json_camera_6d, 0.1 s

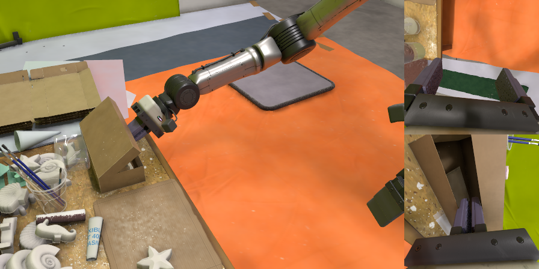R -183 3 1007, -76 65 -4, -46 -58 -67, 6. L 295 102 576, -28 62 73, 91 -8 42, 94. Camera 670, 0 -81 -59
{"right": {"position": [-0.183, 0.003, 1.007], "rotation": [0.457, 0.492, -0.741, -0.461, -0.581, -0.670], "gripper": 0.006}, "left": {"position": [0.295, 0.102, 0.576], "rotation": [-0.319, -0.782, 0.536, 0.905, -0.083, 0.417], "gripper": 0.094}}

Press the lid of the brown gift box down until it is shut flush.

{"right": {"position": [-0.160, -0.014, 1.007], "rotation": [0.457, 0.491, -0.742, -0.461, -0.583, -0.670], "gripper": 0.008}, "left": {"position": [0.295, 0.102, 0.576], "rotation": [-0.319, -0.781, 0.536, 0.905, -0.083, 0.417], "gripper": 0.094}}
